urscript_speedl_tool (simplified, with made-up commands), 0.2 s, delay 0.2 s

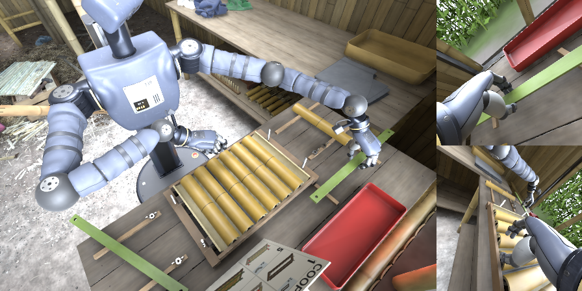R -62 675 511, 25 97 4, 95 -26 16, 42, tips 15 18 124, 24 75 125, 6 75 125, -10 40 66, -21 39 60. L 462 733 473, -1 100 0, -61 -1 80, 24, tips 14 -27 124, 23 -66 125, 6 -66 125, -10 -43 56, -22 -41 51. Base. Camera 1552, -5 79 62, 100 7 0

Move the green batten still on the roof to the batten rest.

right: speedl(in_tool([0.000, 0.002, 0.003, 0.00, 0.00, 0.00]), a=5)
right: rq_move(143)
right: set_thumb([0.000, 0.000, 0.000])
right: set_index([0.000, 0.000, 0.000])
right: set_middle([0.000, 0.000, 0.000])
right: set_ring([0.000, 0.000, 0.000])
right: set_little([0.000, 0.000, 0.000])
left: speedl(in_tool([-0.002, -0.003, 0.011, 0.00, 0.00, 0.00]), a=5)
left: rq_move(230)
left: set_thumb([0.000, 0.000, 0.000])
left: set_index([0.000, 0.000, 0.000])
left: set_middle([0.000, 0.000, 0.000])
left: set_ring([0.000, 0.000, 0.000])
left: set_little([0.000, 0.000, 0.000])
set_base([0.000, 0.000, 0.00])
